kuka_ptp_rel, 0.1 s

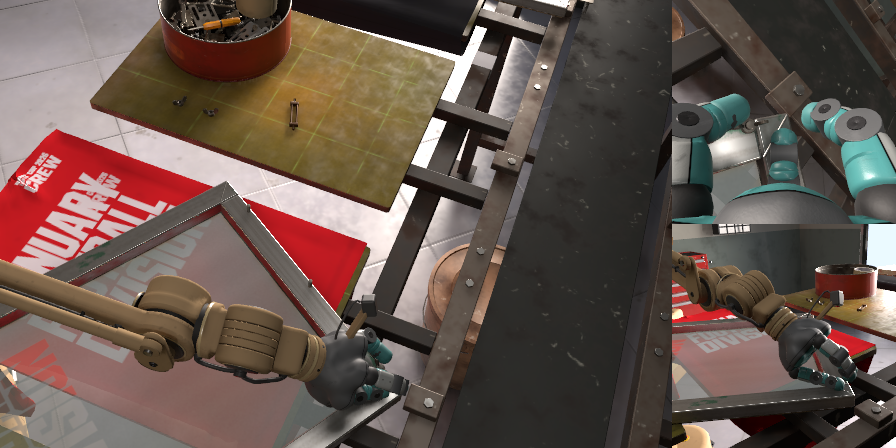R joints 36 70 105 19 38 64, 816 -515 52, 75 -30 -58, -35 -94 3, 32, tips 0 -41 120, 24 14 120, -9 5 120. Torso joints 113. Camera 542 -850 1001, 27 52 -81, 92 -39 6

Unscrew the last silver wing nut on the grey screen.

PTP_REL {A1 0.78, A2 1.26, A3 -1.26, A4 4.62, A5 2.03, A6 -5.90}
GRIP(33.5)
